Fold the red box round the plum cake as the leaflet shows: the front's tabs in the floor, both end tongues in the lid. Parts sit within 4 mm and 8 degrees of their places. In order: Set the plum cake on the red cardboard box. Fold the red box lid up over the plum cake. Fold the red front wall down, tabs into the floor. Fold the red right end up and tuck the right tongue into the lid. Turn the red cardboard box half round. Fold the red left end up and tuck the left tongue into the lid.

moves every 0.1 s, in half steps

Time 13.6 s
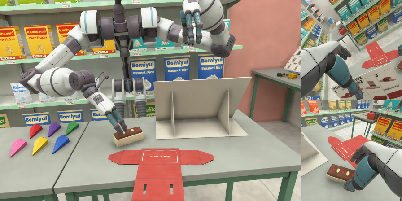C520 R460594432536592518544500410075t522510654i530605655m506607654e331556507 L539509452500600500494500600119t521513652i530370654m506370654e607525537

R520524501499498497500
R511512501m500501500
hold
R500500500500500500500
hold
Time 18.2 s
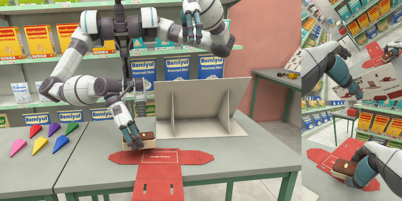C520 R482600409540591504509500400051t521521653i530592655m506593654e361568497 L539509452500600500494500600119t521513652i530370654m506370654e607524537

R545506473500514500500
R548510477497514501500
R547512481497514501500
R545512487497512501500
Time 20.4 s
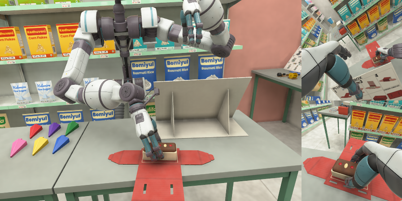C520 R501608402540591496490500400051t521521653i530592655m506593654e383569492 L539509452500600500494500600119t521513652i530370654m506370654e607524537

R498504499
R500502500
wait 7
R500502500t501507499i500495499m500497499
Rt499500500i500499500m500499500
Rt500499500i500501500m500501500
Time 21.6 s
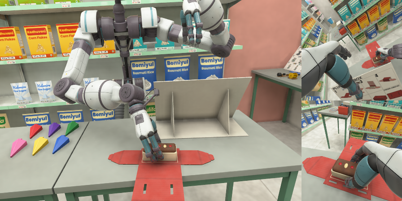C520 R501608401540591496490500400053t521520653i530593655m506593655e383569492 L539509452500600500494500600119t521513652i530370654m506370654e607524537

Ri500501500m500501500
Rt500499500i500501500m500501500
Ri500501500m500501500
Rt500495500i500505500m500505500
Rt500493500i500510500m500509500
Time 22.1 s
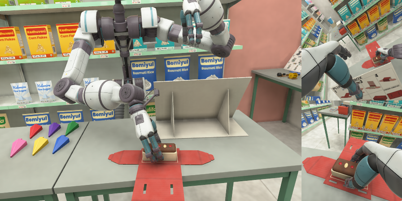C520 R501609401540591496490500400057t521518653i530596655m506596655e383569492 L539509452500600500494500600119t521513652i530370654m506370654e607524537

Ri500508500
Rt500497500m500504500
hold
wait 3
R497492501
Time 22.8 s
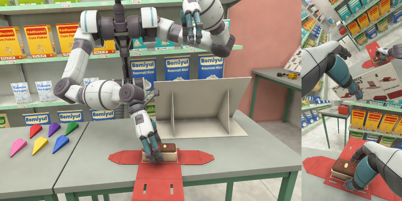C520 R501609401540591496490500400071t521512653i530603655m506603655e383569492 L539509452500600500494500600119t521513652i530370654m506370654e607524537

R496480504
R491468504m500501500
R486464502
R480462499m500499500
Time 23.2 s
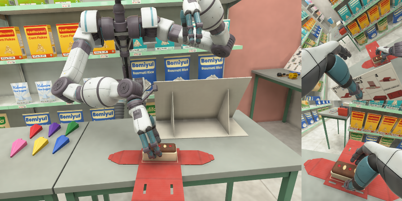C520 R499603402541591496490500400071t521512653i530603655m506604655e381568491 L539509452500600500494500600119t521513652i530370654m506370654e607524537

R476466499501500498500m500499500
R471470494500504496500t500504500i500497500m500497500
R467472490500506496500t500503500i500498500m500499500
R463474484501506494500t500507500i500496500m500498500
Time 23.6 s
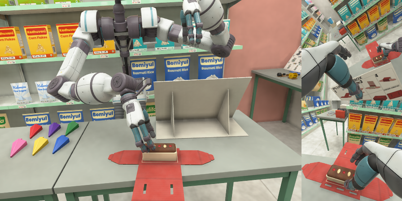C520 R493596401542590495488500401067t521515653i530602655m506602655e375566491 L539509452500600500494500600119t521513652i530370654m506370654e607525537

R459480479499506493500t500501500i500498500m500497500
R457486478499506493500t500504500i500495500m500495500e472502511
R456486476499506493500t500504500i500495500m500495500
R462490474499506493500i500495500m500495500
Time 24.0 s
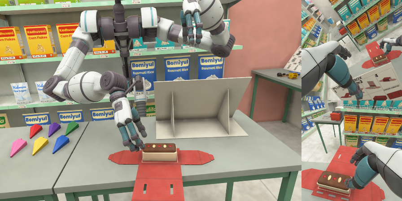C520 R484592396547588492483500401058t521519653i530597655m506597655e369565492 L539509452500600500494500600119t521513652i530370654m506370654e607524537

R465496476500506496500t500504500i500496500m500496500
R477500484m500499500
R490498493t500507499i500494499m500497499
R499500497498500499500t500499500i500499500m500499500
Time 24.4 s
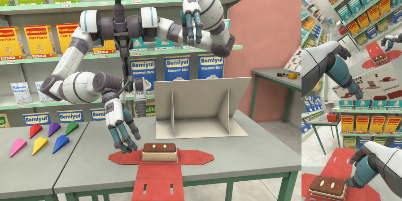C520 R479591393549587491481501402049t522524653i530592655m506594654e366565493 L539509452500600500494500600119t521513652i530370654m506370654e607524537

Rt500499500i500501500
hold
B503498500
B514492500
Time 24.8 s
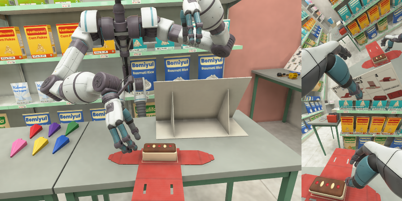C520 R479591392549587490481500402050t521523653i530593655m506593655e366565492 L539509452500600500494500600119t521513652i530370654m506370654e607524537

B527484500
B539477500
B546473500
B546473500
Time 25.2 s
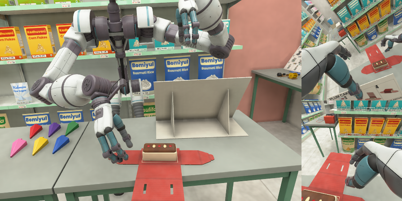C520 R471591377549587490481500402050t521523653i530593655m506593655e358565477 L531509436500600500494500600119t521514652i530370654m506370654e599524522

R500500500 B541476501
B530483501
B516491500
hold
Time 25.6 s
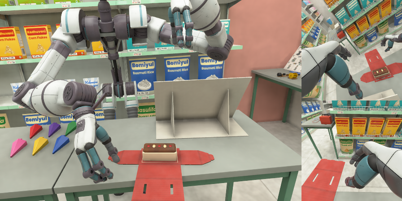C520 R464592361549587491481500402050t521523653i530593655m506593655e351565463 L524509421500600501494499600119t521514652i530370654m506370654e592524507

hold
hold
hold
hold
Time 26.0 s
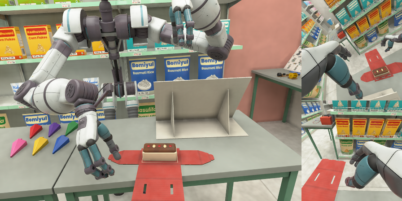C520 R465591363549587490481500402050t521523653i530593655m506593655e351565463 L525509423500600500494500600119t521514652i530370654m506370654e592524508

hold
hold
hold
hold
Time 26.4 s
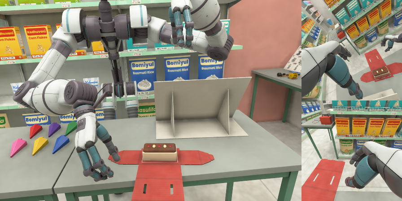C520 R464591363549587490481500402050t521523653i530593655m506593655e351565463 L524509422500600500494500600119t521514652i530370654m506370654e592524507

hold
R499502497504502496500t500501500i500499500
R500502496511504492500m500499500
R500502496513504491500t500503500i500498500
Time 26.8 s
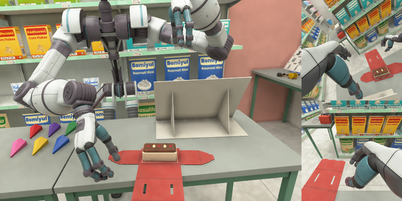C520 R464591362551585493480504402049t521523653i530592655m506593655e351565463 L524509422500600500494500600119t521514652i530370654m506370654e592524508

R499502493513506491500t500501500m500499500
R499504493514506489500t500502500i500498500m500499500
R499504493515506488500t500506499i500496499m500497499
R497504492516508486500t500499500i500499500m499500500
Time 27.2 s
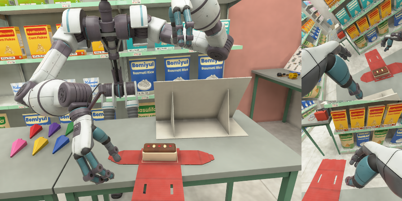C520 R464592361558581500476516404044t522526653i530590654m506591654e353565462 L524509422500600500494500600119t521514652i530370654m506370654e592524508

R499506493518508487500t500503500i500497500m500498500
R499508493519508485500t500499500i500500501m500499500
R499510493519508485500t500503500i500498500m500496500
R499514493522508484500t500503500i500498500m500499500
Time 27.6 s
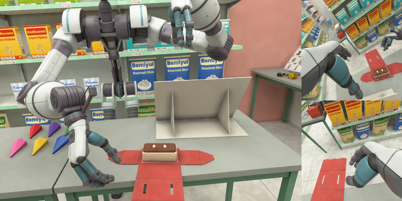C520 R465593360567574507473532409041t522527653i530588655m506589654e355566462 L524509422500600500494500600119t521514652i530370654m506370654e592524508

R500514491522510482500t500500501
R498518490522510482500t500502500i500498500m500497500
R500520491522510482500t500502500i500498500m500498500
R501518494522510482500t500502500m500499500
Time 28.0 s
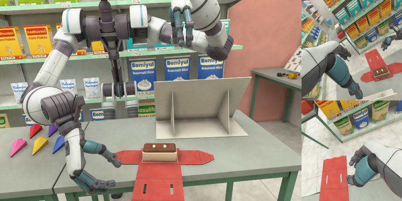C520 R465597358577562513473551418036t522530653i530585655m506586654e358567463 L524509422500600500494500600119t521514652i530370654m506370654e592524508

R500520496524510483500t500504500i500497500m500498500e521514506
R500524496525510481500t500501500i500499500m500499500
R503526495525510481500t500505499i500496499m500498500
R504526493525510481500t499502500i500497500m500498500
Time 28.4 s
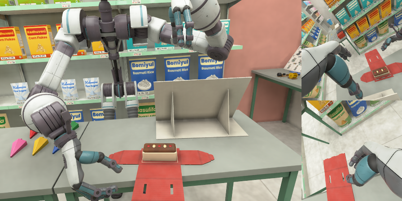C520 R466601358586548518476569432031t522533653i530583654m506585654e363570464 L524509422500600500494500600119t521514652i530370654m506370654e592524507

R503526495525512481500t499504500i500496500m500495500
R503528495523512480500
R503528495523510480500t500504500i500497500m500495500
R502530496525510481500t501500500i500499500m500501500
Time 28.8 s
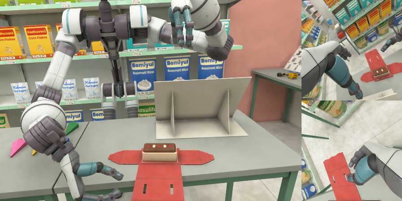C520 R467606356593531518483583448022t521537653i530579654m506580654e367572464 L524509422500600500494500600119t521514652i530370654m506370654e592524507

R503530499525510481500t501504499i500497499m500499500
R503530499523510480500t500502500i500498500m500497500
R503530499522510482500t500501500i500499500m500499500
R503530499523510485500t500504499i500497499m500499499
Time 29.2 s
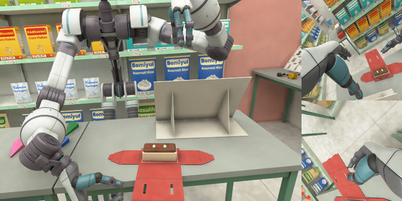C520 R468612356598514515492593465018t522539653i530576654m506578654e372573465 L524509422500600500494500600119t521514652i530370654m506370654e592524507

R503530499523510485500t500501500i500499500m500498500
R504534500523510489500t499503501i500497501m500496501
R510538503523512494500m500496501
R511534501521512497500t500503500i500496500m500495500
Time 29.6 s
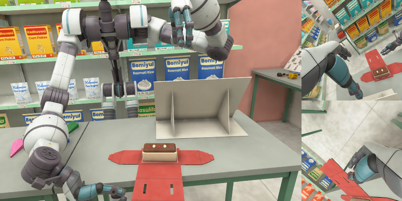C520 R469619356600503509499598482012t521542654i530574655m506575655e377573465 L524509422500600500494500600119t521514652i530370654m506370654e592524507

R510534503521510497500t500503499i500497499m500498499
R513522500519508498500t501508498i500494498m500497499
R516514499514506498500t500502500i500498500m500497500
R522504500509504500500t500502500i500499500m500499500
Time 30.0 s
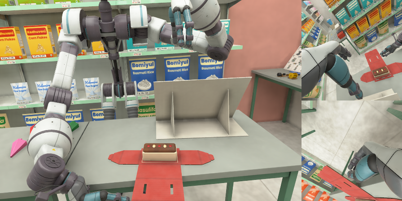C520 R472624356600500503500600496002t522548652i530569654m506571654e382572464 L524509422500600500494500600119t521514652i530370654m506370654e592524507

R527502500506504501500t500506498i500496499m500497499
R530500497t500499500i500501500m500500501
R527500496502502501500t500502500i500499500m500499500
R518500496t500496501i500503501
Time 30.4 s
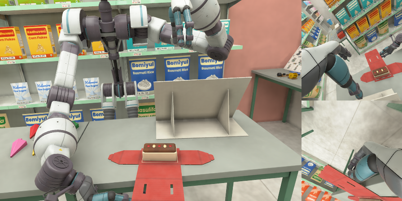C520 R478624355600500501500600499001t522548652i530569654m506570655e386571462 L524509422500600500494500600119t521514652i530370654m506370654e592524507

R505500498502500501500t500498501
hold
Rt500498501m500501501
hold
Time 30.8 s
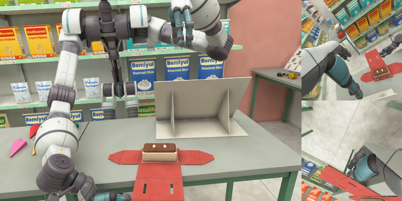C520 R478624355600500501500600500004t522546653i530570654m506570655e387570462 L524509422500600500494500600119t521514652i530370654m506370654e592524507

hold
R500496500
R500488500e502504505
R501484498
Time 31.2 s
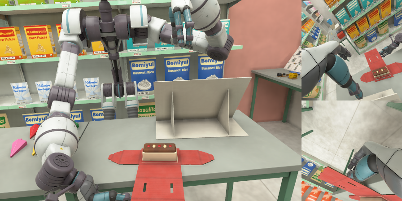C520 R478622355600500501500600500004t522546653i530570654m506571655e387571462 L524509422500600500494500600119t521514652i530370654m506370654e592524508

R501482498
R498478499503502499500
R500476500505502498500
R501476503512500499500
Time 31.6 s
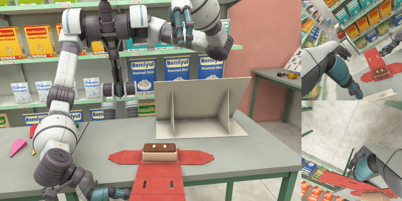C520 R478618355600500499500600503004t522546653i530570654m506571655e386571463 L524509422500600500494500600119t521514652i530370654m506370654e592524508

R503472504516500499500
R503474504519500498500
R502478505521500497500
R502474505523500498500t499500499
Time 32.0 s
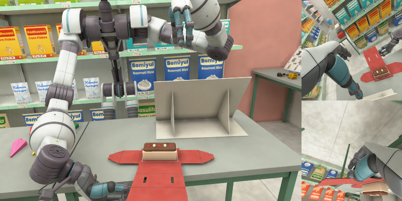C520 R479612356600499499501598518004t522546653i530570654m506571655e386568460 L524509422500600500494500600119t521514652i530370654m506370654e592524508

R503470508523500498500
R503470513524500497500t499499500
R501472516526500497500
R502474514525500499500
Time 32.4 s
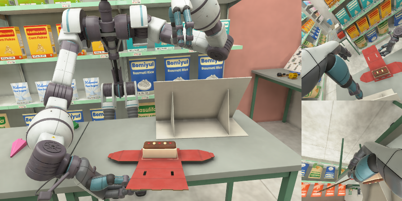C520 R479606359600498497503593536004t521546653i530570654m506571655e386566458 L524509422500600500494500600119t521514652i530370654m506370654e592524508

R503478513525500499500
R503482513526500497500
R503484513524500497500
R502486514521500497500
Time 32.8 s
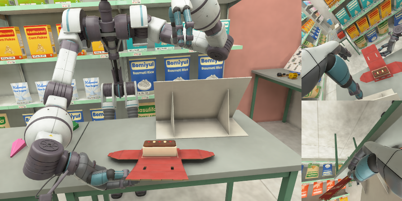C520 R480602361600497496505585553004t521546653i530570654m506571655e387564457 L524509422500600500494500600119t521514652i530370654m506370654e592524508

R500488513521498499500
R500488513521498499500t500499500
R501488512519500498500
R501494507512500499500m500499499
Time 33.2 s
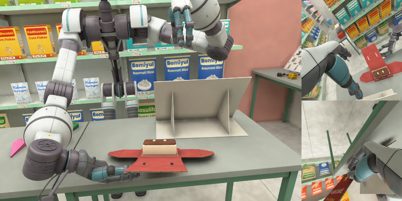C520 R480600364600497495506576564005t521545653i530570654m506570655e388563456 L524509422500600500494500600119t521514652i530370654m506370654e592524508

R499496502t500501500
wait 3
R500500500
hold
hold
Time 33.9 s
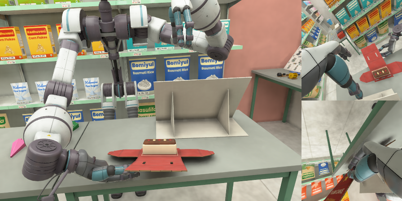C520 R480600364600496496506576565003t521546653i530570654m506570654e388563456 L524509422500600500494500600119t521514652i530370654m506370654e592524508

L504514493505502503500e507488508
L510528485512506504500e513480513
L514538478517508506500
L514542476519508507500
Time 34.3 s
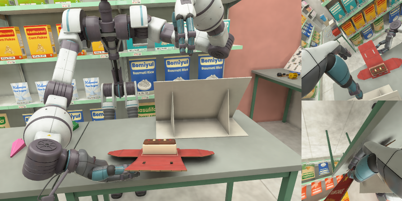C520 R480600364600497496505576565003t521546653i530570654m506570654e388563456 L526515419497599510498490599119t521514652i530370654m506370654e594522509

L516548472521510508500
L519554471523512507500e491508491
L520562470527512509500e498492495
L520562470527510509500
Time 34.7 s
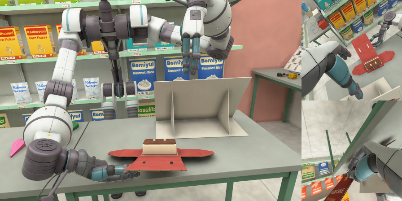C520 R479599364600496496506576565003t521546653i530570654m506570654e388563456 L530527414492595529508471595119t521514652i530370654m506370654e592524507

L522562471527510509500e488508478
Rm500500501 L518562469524512510500
L519560471524512510500e482508473
L520556474523512507500e488492476
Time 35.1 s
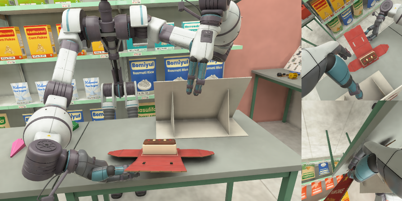C520 R479599364600496496506576565004t521546653i530570654m506570655e388563456 L534540408489587548519454587119t521514652i530370654m506370654e588526501

L517552475521510506500
L514552478520508505500e481504470
L510542480517508506500e486496475
Rm499501499 L507530486513506505500e494484481
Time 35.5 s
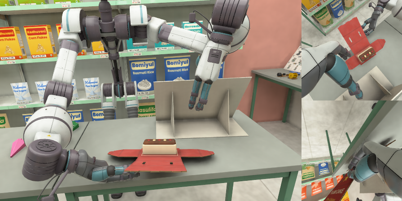C520 R480600364600496496506576565003t521546653i530570654m506570655e388563456 L537550404489578561527443577119t521514652i530370654m506370654e585525495

L505514494
hold
hold
hold
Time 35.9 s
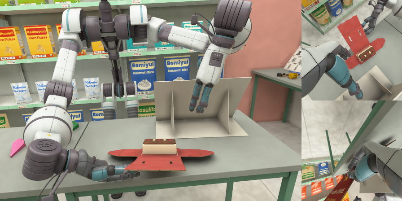C520 R480599364600496496506576565004t521546653i530570654m505571654e388563456 L537551404489577563528442577119t521514652i530370654m506370654e585523494

Rm501499500
Le508478502
Le517456506
L500498500e519446507
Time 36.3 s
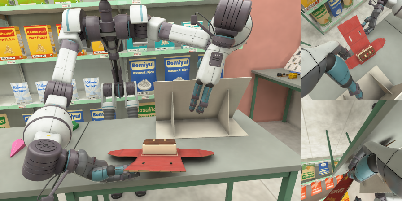C520 R479600364600496496506576565004t521546653i530570654m506571654e388563456 L537551404489577563528442576119t521514652i530370654m506370654e586519494

Rm500499500 Le517450506
Le515452505
Le513452505
Le511452505
